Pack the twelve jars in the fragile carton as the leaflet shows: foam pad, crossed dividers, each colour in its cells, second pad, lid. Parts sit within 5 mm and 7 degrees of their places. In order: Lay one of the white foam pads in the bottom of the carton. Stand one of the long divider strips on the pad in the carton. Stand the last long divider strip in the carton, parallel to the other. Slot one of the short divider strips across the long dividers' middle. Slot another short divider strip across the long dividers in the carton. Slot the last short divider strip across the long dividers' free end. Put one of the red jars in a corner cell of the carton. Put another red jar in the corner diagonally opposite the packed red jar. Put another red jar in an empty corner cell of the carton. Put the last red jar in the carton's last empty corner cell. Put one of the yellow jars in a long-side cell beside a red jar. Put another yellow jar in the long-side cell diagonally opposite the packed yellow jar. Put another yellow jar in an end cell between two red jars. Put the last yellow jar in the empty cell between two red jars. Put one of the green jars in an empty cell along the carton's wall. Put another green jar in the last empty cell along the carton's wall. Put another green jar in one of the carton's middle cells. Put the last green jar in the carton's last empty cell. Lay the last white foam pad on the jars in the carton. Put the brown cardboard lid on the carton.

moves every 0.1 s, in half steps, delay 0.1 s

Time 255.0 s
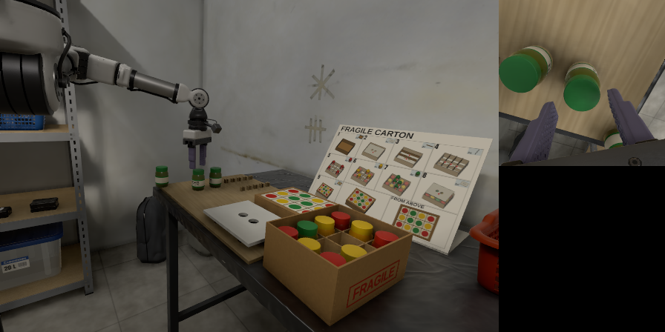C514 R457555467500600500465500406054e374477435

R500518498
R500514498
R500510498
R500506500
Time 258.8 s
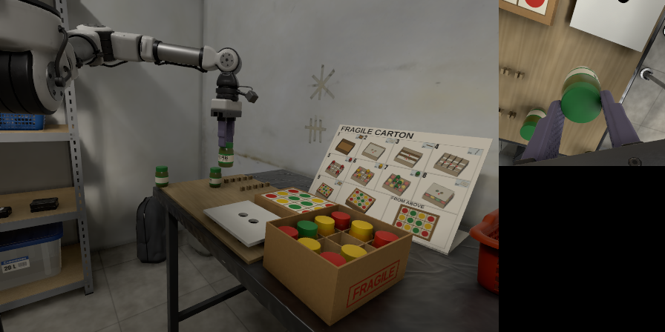C514 R485530434500600500464500407039e395464437

R570500419
R570500419e586498498
R570500417
R572500417
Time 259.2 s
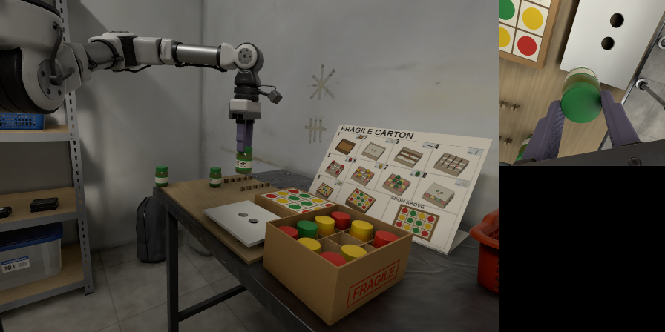C514 R499530418500600500464500407039e411467439

R570498417
R568498416
R568498418
R568500418
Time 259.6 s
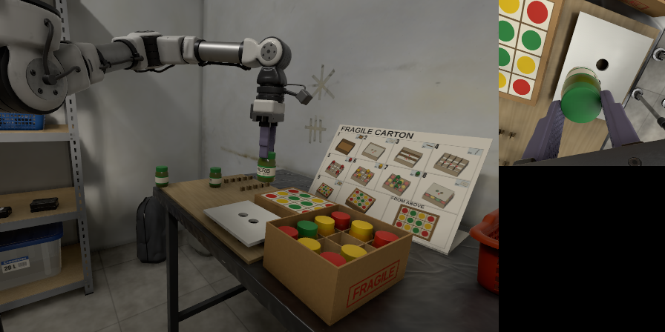C514 R513530401500600500464500407039e430466435

R568498418
R566496420500502498500
R568496420
R568498418
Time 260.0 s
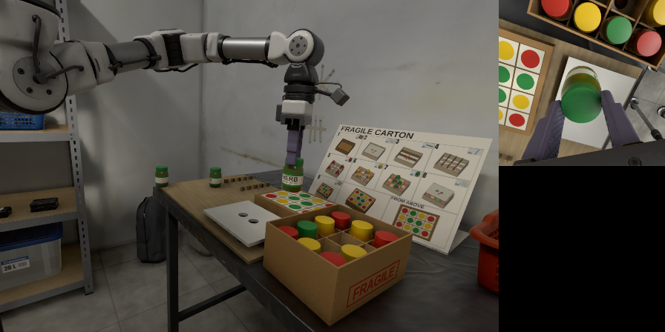C514 R527530385500600500464500407039e448466428

R570498417
R568500418
R568500420
R565502422
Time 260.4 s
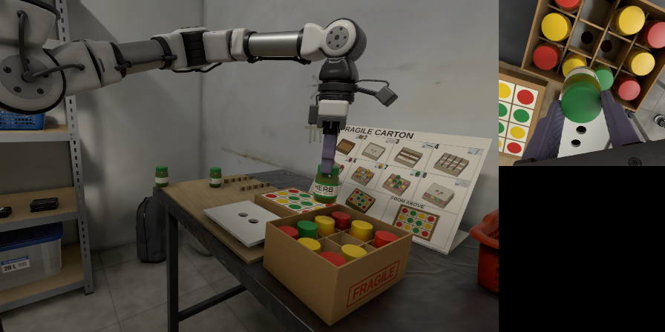C514 R541530369500600500464500407039e465467417

R559502432
R546506445
R531508462
R520512475
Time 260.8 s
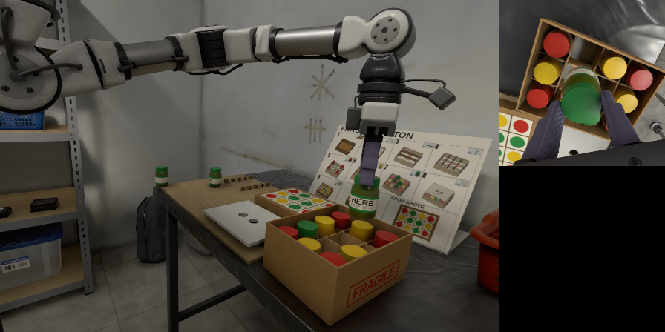C514 R553530355500600500464500407039e477469404

R511516487
R506520494
R504524496
R502526498
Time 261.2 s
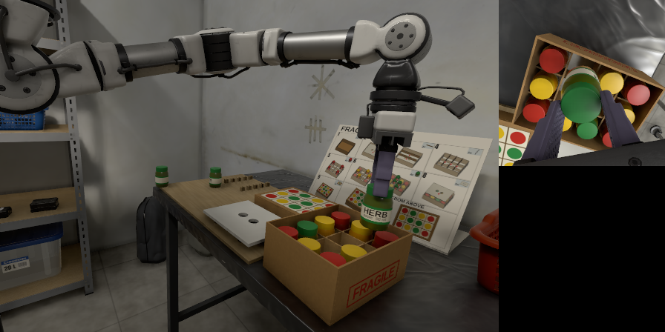C514 R556534351500600500464500407039e480471401

R502526500
R500528502
R500528500
R498528500
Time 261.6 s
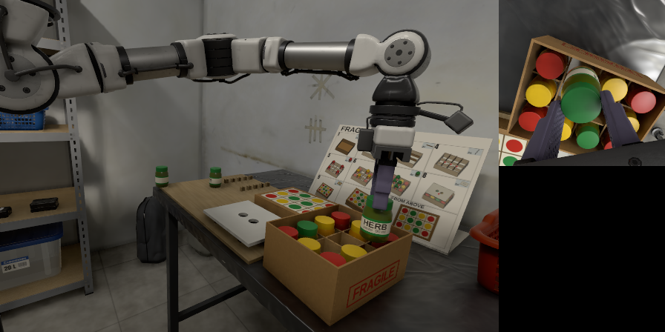C514 R556539351500600500464500407039e481474401

R500522498
R500518498
hold
R500504500
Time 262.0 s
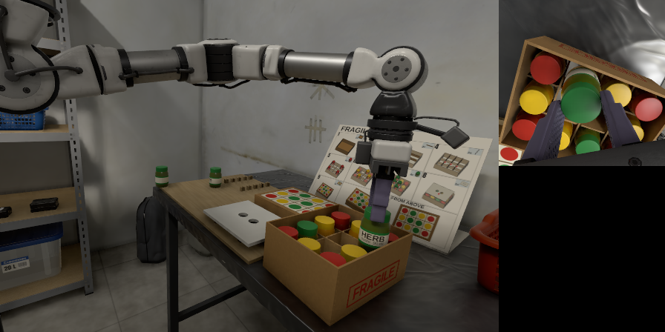C514 R556544351500600500464500407039e481477402

hold
hold
R500502502
R500504502
R500508502
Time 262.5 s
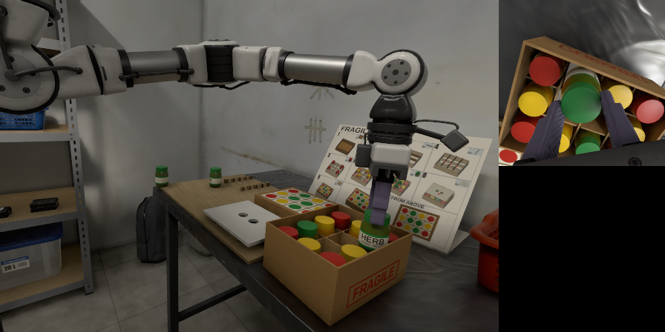C514 R556545351500600500464500407039e482477402

R498510500
R498514498
R500516498
R500518500
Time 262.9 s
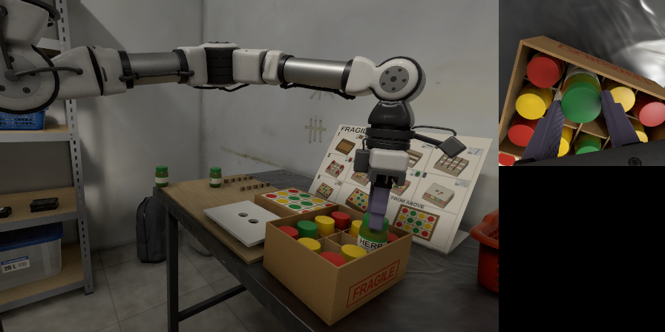C514 R556548351500600500464500407039e482478402

R500518500
R500518500
R498518500
R500520502
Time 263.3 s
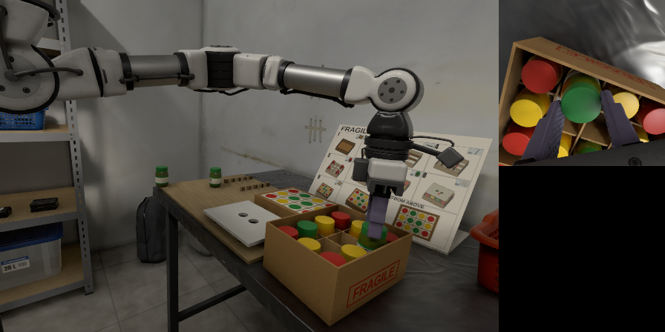C514 R556552351500600500464500407039e482480402

R500520502
R500518500
R500512498
R500510498
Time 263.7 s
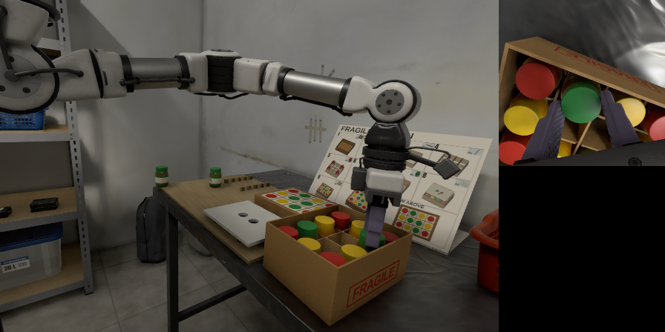C514 R556556351500600500464500407039e482482402

R500510500
R500510502
R500508502
R500508500
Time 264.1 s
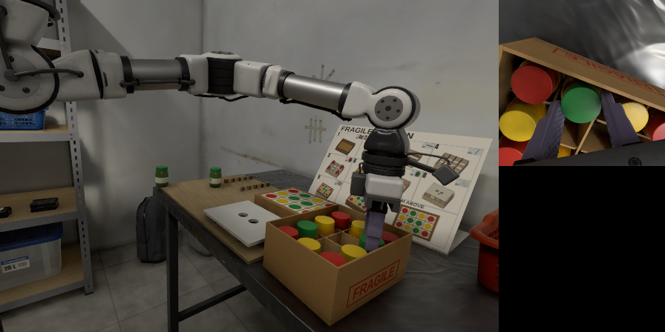C514 R556558351500600500464500407039e483483402

R500508500
hold
hold
R500502500500500500514
R500502500500500500504
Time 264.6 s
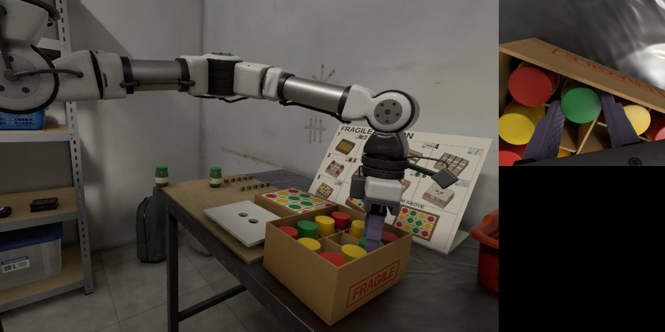C514 R556559351500600500464500407039e483484402

hold
hold
hold
hold
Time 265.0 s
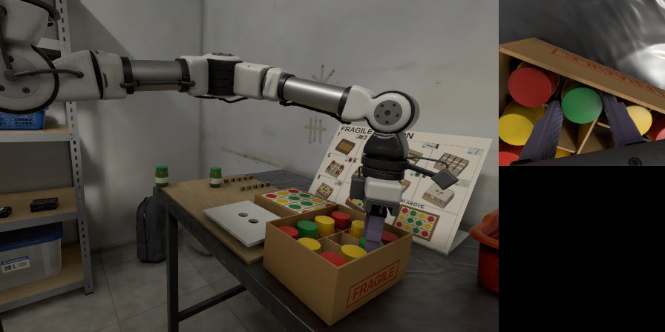C514 R556559351500600500464500407043e483484402

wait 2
R500496500
R500490500
R500484500
R498482502
R498476500
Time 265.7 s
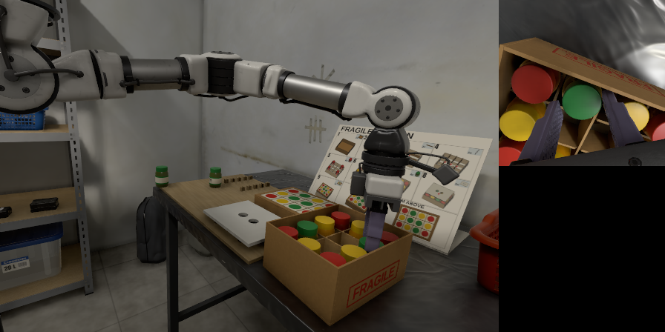C514 R556557351500600500464500407043e483483402

R500472500
R502462498
R500458502
R491454511
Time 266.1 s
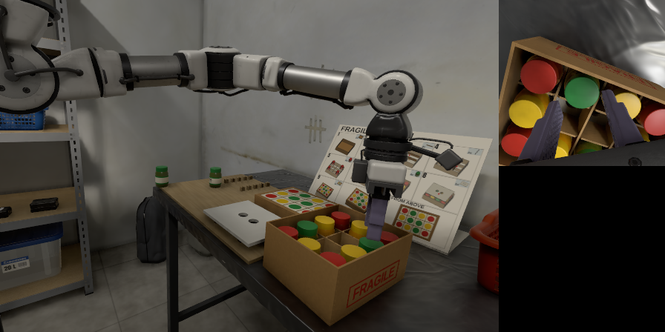C514 R556551351501600500464500407043e482480402

R482458527
R464472554500498500500
R449490579500496502511
R440500592
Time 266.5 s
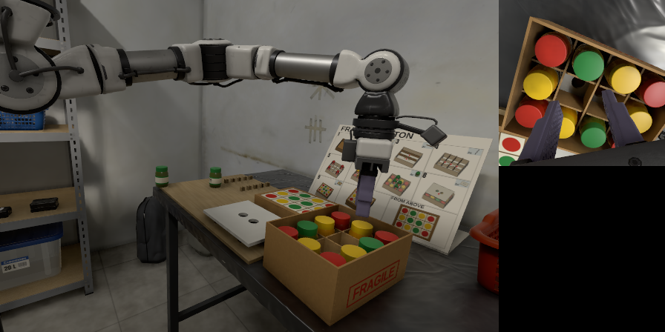C514 R551544358501600500464500407043e477475407

R440502592500496500500
R437502594
R437500596500496500500
R437500594500496502500
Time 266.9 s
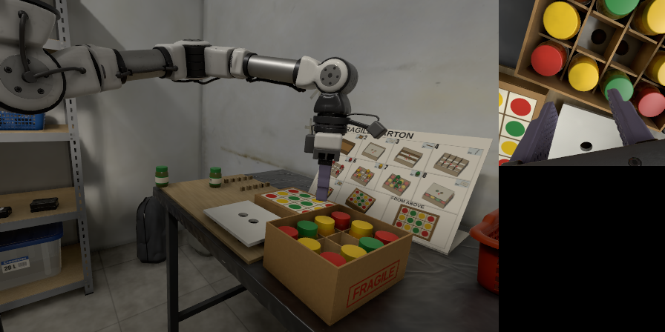C514 R538544377501600500466500406054e463473421

R440500592
R440500590500496502500
R440500590
R440502590500496500500
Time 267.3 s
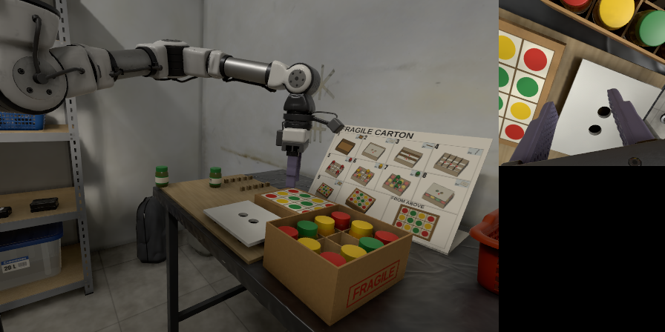C514 R526544395500600500469500405054e446472431

R440504592502496500500
R439504596
R439502596500496502500
R439502594
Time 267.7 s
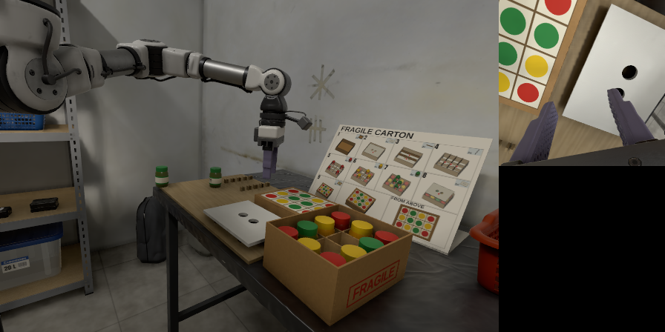C514 R513544414501600500471501404054e429471437

R440504592500496500500
R441504594500496500500
R441502596500496500500
R441500594500496502500
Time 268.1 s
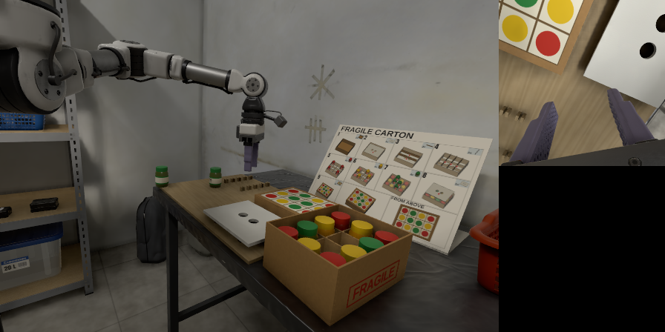C514 R501545433500600500474500403054e414472440

R440500592502496500500
R440498590502496500500
R438498590500496500500
R438500592
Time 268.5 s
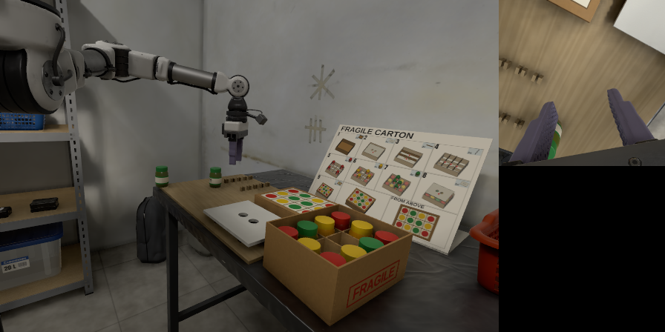C514 R489545451500600500476500403054e401473440

R438502592500496500500
R440504586
R447504577502496500500
R462512558
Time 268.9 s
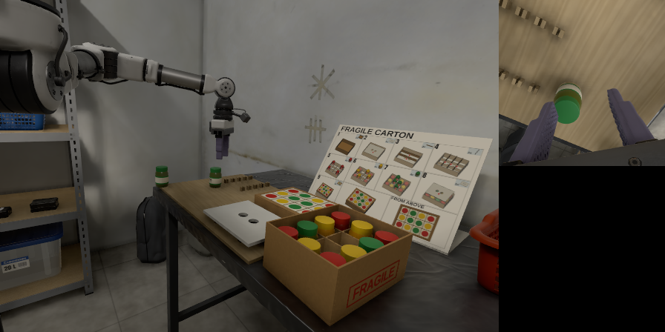C514 R477545469501600500479500402054e392475440

R475520538500498502500
R487528521
R493532514
R500530506
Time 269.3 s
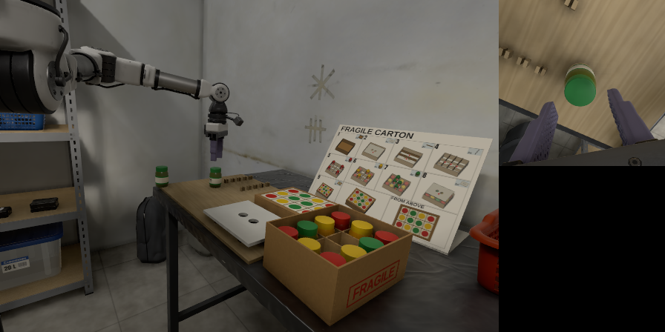C514 R472549476500600499480499402054e390478440

R500524500
R500512498
hold
hold
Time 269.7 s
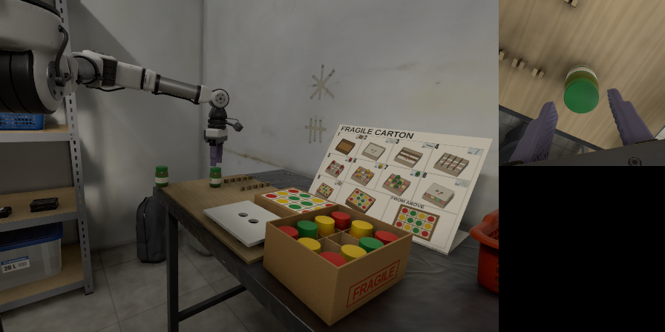C514 R472553477500600500480500402054e391480440

R500504500
R500508502
R500516502
R500518504
R500520502
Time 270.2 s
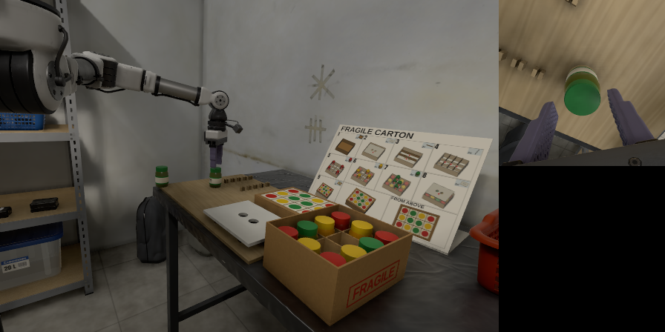C514 R472555477500600500480500402054e391481440

R500520500
R500516498
R498512500
hold
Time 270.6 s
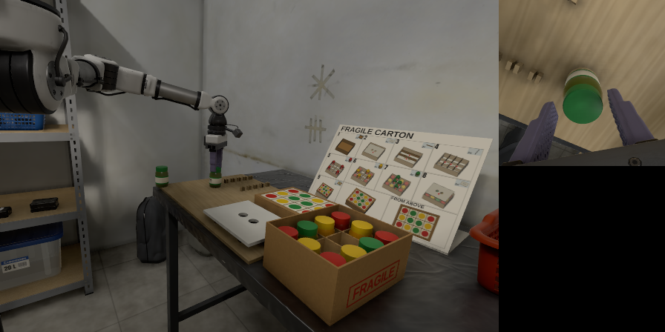C514 R472559477500600500480500402054e391483441

hold
hold
R502500500500500500460
R500500500500500500460
R500500500500500500460
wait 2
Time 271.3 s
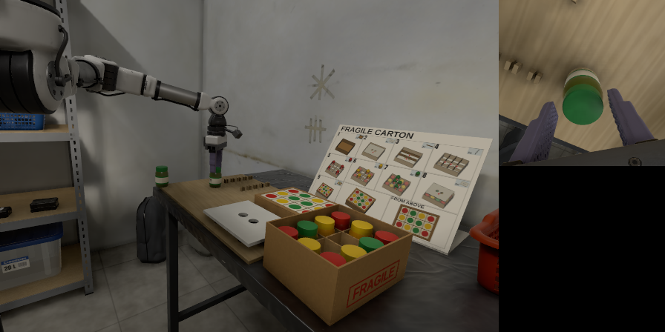C514 R471560477500600500480500402054e391483441

R500500500500500500460
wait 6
R500494500
R500486498
R500478498
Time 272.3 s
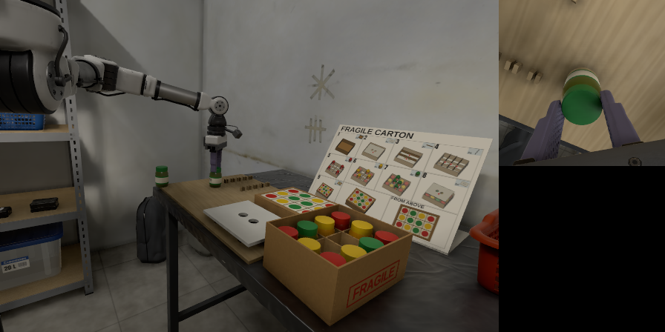C514 R471559477500600500480500402040e391483441

R500474498
R500464500
R500454502
R500438504
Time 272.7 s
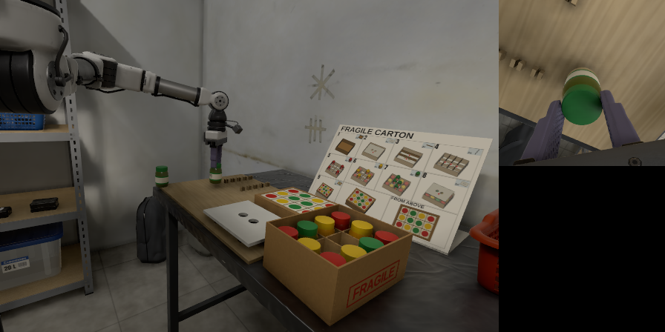C514 R471554477500600500480500402040e390481440

R498428502
R500422502
R502424500
R511434489
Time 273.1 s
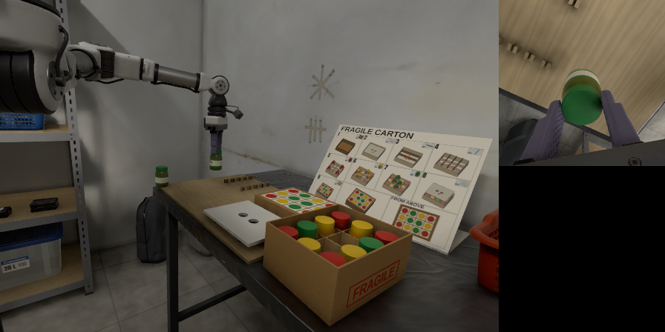C514 R471541477500600500480500402040e390474439

R518448471
R534466448
R547482431
R556492418
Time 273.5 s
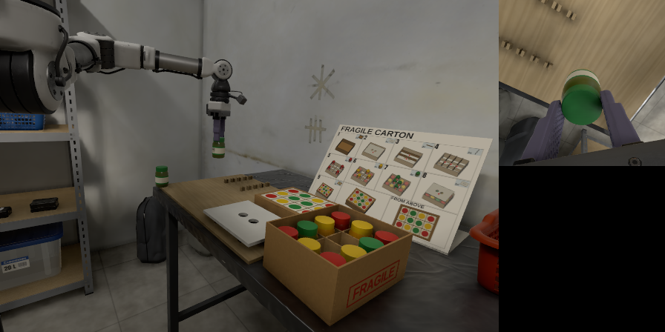C514 R475530472500600500480500402040e392468438

R558498414
R558500412
R558500410
R558498408
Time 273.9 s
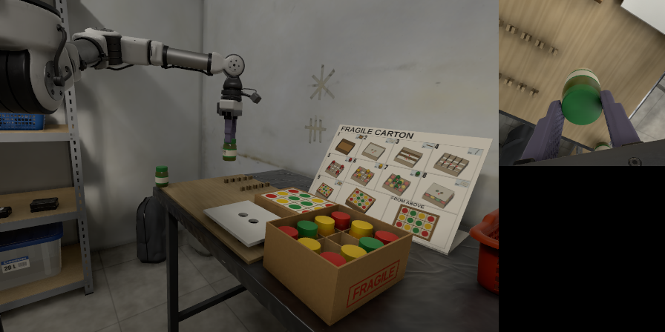C514 R486529455500600500480500402040e398466438

R556498410e548510505
R556500410e551526510
R558502412
R560500412
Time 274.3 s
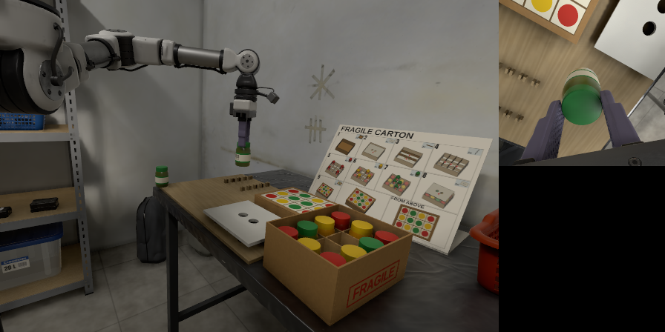C514 R498529437500600500480500402040e408467439

R558498412
R558500412
R558500414
R560498414
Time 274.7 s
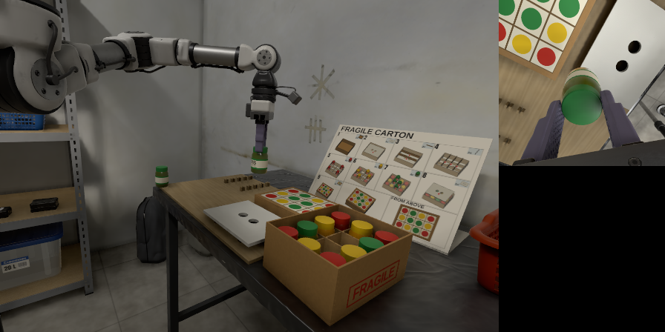C514 R510530420500600500480500402040e422466437

R560498414
R560500412
R562502410
R562502410500500498500
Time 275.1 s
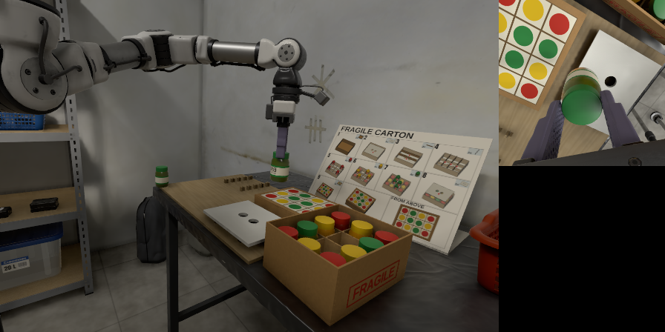C514 R522530402499600500480500402040e438466433

R560502410
R558500412
R556498412
R556496414
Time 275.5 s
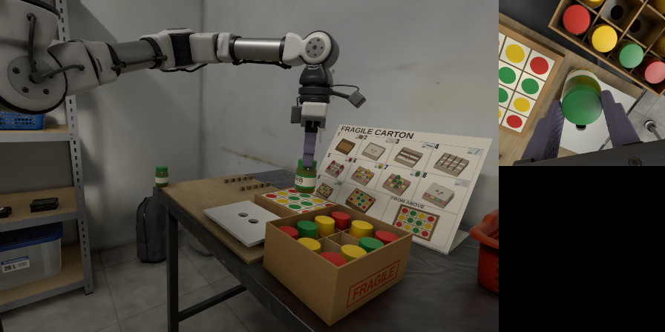C514 R535530384500600500480500402040e454466425

R554496415
R547498427
R540502441
R527506460
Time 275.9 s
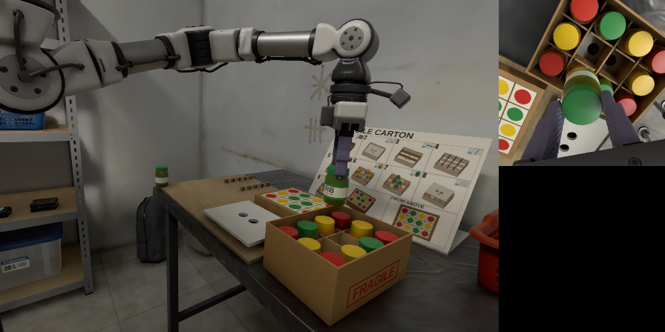C514 R545530368500600500480500402040e468467414

R516512475
R505518486
R503522492
R500524496
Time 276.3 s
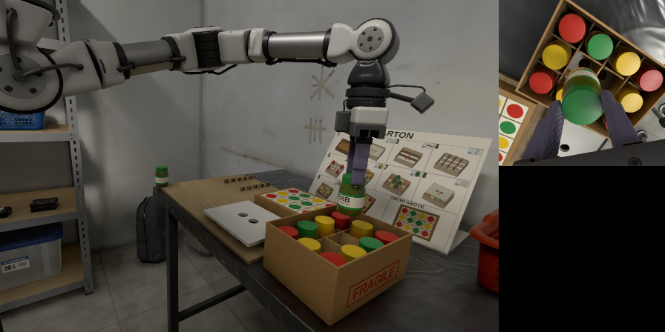C514 R549532362500600500480500402040e473469410

R500526500
R498528502
R498528502
R498530500
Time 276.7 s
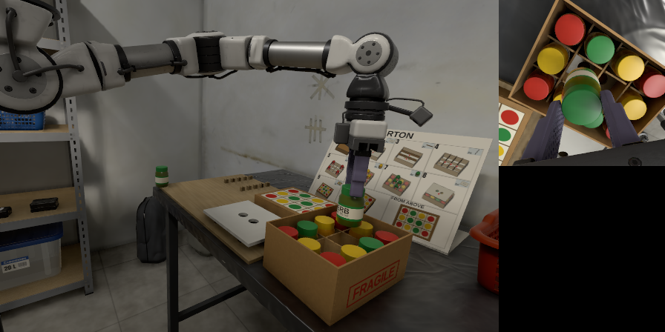C514 R549538361500600500480500402040e473471410

R498528500
R500524498
R502516498
R502510500
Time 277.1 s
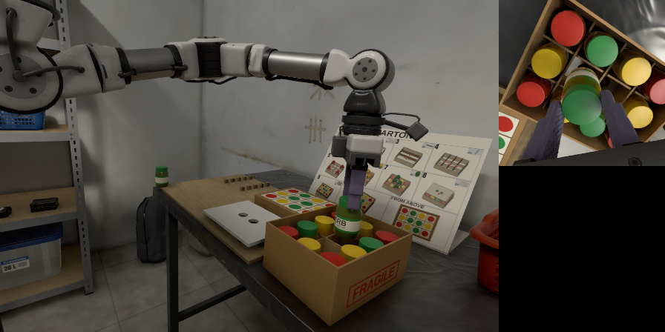C514 R549543361500600500480500402040e474474410

hold
hold
hold
R500500498
R500504498
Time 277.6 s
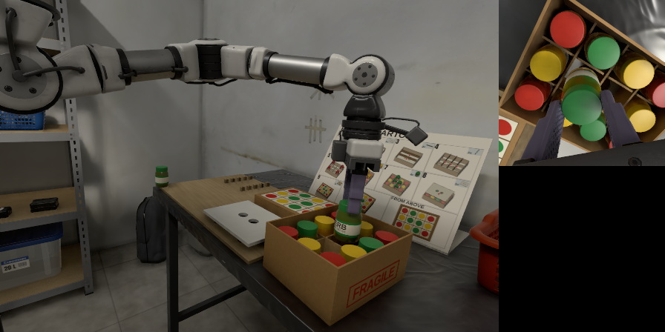C514 R549545361500600500480500402040e474475410

R500508500
R500510502
R500514502
R500516500
